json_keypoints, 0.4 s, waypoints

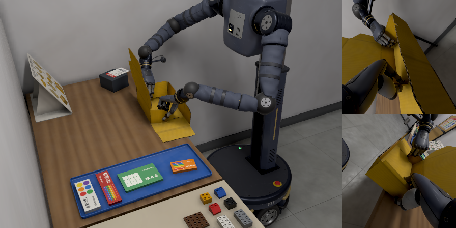R 526 -180 823, 24 -2 -97, 8 100 0, 21, tips 14 36 123, 21 73 126, 4 71 124, -12 72 121, -27 71 110. L 537 63 826, 50 -3 -87, -11 99 -9, 0, tips 8 -31 122, 19 -39 121, 6 -45 63, -11 -43 56, -22 -42 51. Base. Camera 1060 1442 1733, -32 -79 -52, -91 40 -5
{"right": {"points": [496.8, -177.0, 939.7, 523.9, -200.0, 823.3, 527.2, -159.6, 823.1], "thumb": [14.5, 36.4, 122.7], "index": [20.7, 73.1, 125.5], "middle": [3.9, 70.9, 124.0], "ring": [-12.5, 72.2, 121.4], "little": [-26.7, 70.5, 109.8]}, "left": {"points": [477.0, 66.2, 929.9, 535.7, 72.8, 825.0, 537.8, 53.0, 826.9], "thumb": [7.7, -31.2, 121.6], "index": [18.8, -39.2, 121.1], "middle": [6.5, -45.1, 62.7], "ring": [-10.6, -42.8, 56.1], "little": [-22.3, -41.5, 50.5]}, "base": [0.0, 0.0, 0.000]}

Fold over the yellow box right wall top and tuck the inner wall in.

{"right": {"points": [497.1, -174.3, 936.4, 524.5, -186.9, 819.9, 526.0, -167.0, 819.8], "thumb": [18.6, 60.7, 111.7], "index": [20.7, 55.7, 121.1], "middle": [4.2, 63.9, 122.7], "ring": [-12.5, 67.2, 121.4], "little": [-27.2, 70.1, 109.3]}, "left": {"points": [477.4, 66.1, 928.8, 536.0, 72.6, 823.8, 538.1, 52.8, 825.6], "thumb": [16.3, -62.1, 108.6], "index": [24.5, -12.6, 101.7], "middle": [6.5, -45.0, 62.7], "ring": [-10.8, -43.0, 56.1], "little": [-21.9, -41.5, 50.4]}}
